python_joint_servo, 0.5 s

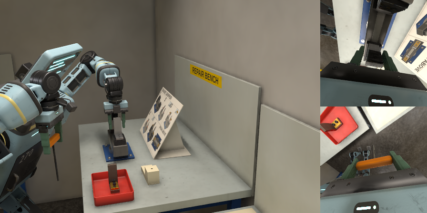R joints 153 58 -82 114 -57 114 -121, 380 -283 1143, 0 1 -100, 10 -100 -1, 89. L joints -1 136 43 120 -55 73 -11, 422 241 1023, 1 0 -100, 90 43 1, 52. Torso joints 364. Base. Camera 910 -1185 1546, -18 94 -28, 98 18 -2
right.servo_j([2.677, 1.014, -1.430, 1.981, -0.993, 1.992, -2.119])
right.gripper.move(0.089)
left.servo_j([-0.019, 2.373, 0.757, 2.088, -0.969, 1.281, -0.188])
left.gripper.move(0.052)
torso.move(0.364)
base.move(0.000, 0.000, 0.000)

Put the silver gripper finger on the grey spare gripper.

right.servo_j([2.678, 1.014, -1.429, 1.980, -0.993, 1.993, -2.119])
right.gripper.move(0.079)
left.servo_j([0.010, 2.374, 0.803, 2.041, -0.919, 1.360, -0.209])
